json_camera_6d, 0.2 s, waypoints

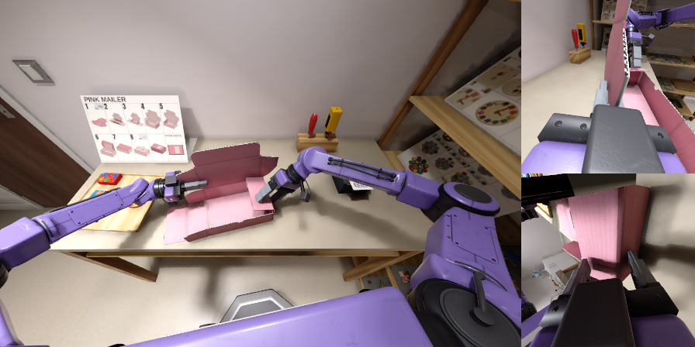R 21 89 621, -66 62 42, 65 19 73, 71. L -201 30 618, 97 -15 18, 22 83 -51, 7. Base. Camera 619, 0 -64 -77
{"right": {"position": [0.021, 0.089, 0.621], "rotation": [-0.374, -0.760, 0.531, 0.651, 0.193, 0.734], "gripper": 0.071}, "left": {"position": [-0.201, 0.030, 0.618], "rotation": [0.071, -0.540, -0.839, 0.219, 0.829, -0.515], "gripper": 0.007}, "base": [0.000, 0.000, 0.000]}

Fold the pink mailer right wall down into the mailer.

{"right": {"position": [0.020, 0.091, 0.624], "rotation": [-0.354, -0.756, 0.550, 0.706, 0.169, 0.688], "gripper": 0.068}, "left": {"position": [-0.200, 0.032, 0.621], "rotation": [0.076, -0.545, -0.835, 0.218, 0.826, -0.520], "gripper": 0.000}, "base": [0.000, 0.000, 0.000]}
